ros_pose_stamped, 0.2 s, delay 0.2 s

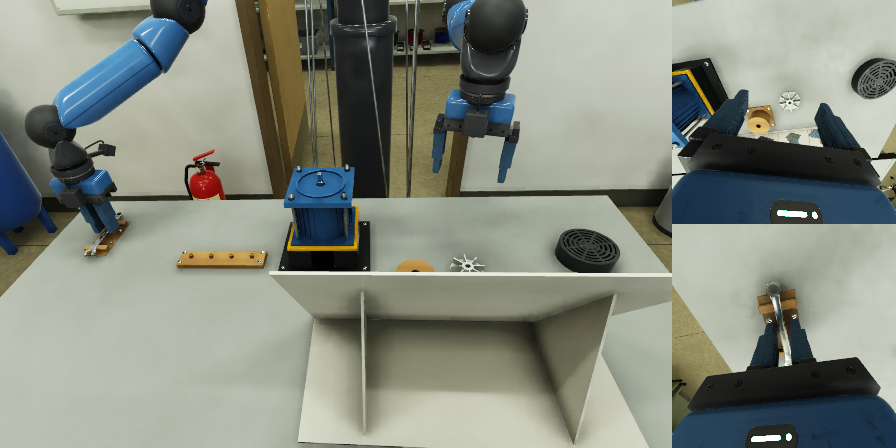R 419 -553 30, 0 0 -100, 3 100 0, 20. L 460 171 169, 0 0 -100, 34 94 0, 94. Camera 1042 -4 525, -78 -7 -63, -5 100 -6
right_pose: {position: {x: 0.4187, y: -0.5530, z: 0.0295}, orientation: {x: 0.015, y: 1.000, z: 0.002, w: 0.001}}
right_gripper: {position: 0.0204}
left_pose: {position: {x: 0.4595, y: 0.1709, z: 0.1691}, orientation: {x: -0.171, y: -0.985, z: 0.000, w: 0.000}}
left_gripper: {position: 0.0940}

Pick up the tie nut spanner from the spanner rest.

right_pose: {position: {x: 0.4202, y: -0.5539, z: 0.0221}, orientation: {x: 0.017, y: 1.000, z: 0.002, w: 0.000}}
left_pose: {position: {x: 0.4596, y: 0.1710, z: 0.1691}, orientation: {x: -0.171, y: -0.985, z: 0.000, w: 0.000}}
